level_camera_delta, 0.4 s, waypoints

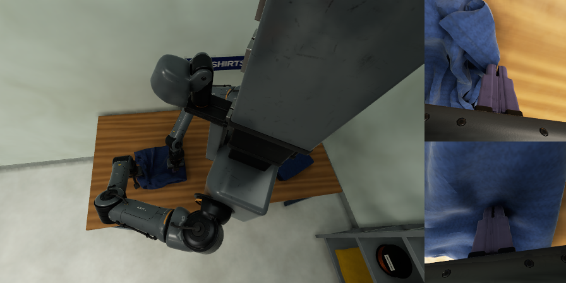R -147 1249 404, -15 98 -14, 95 18 24, 2. L -363 1199 345, -9 99 8, -97 -7 -25, 2. Base. Camera 1271, 7 89 44, 100 -8 0

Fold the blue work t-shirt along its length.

R502504500500500500504 L492499497499500504499 B500500500
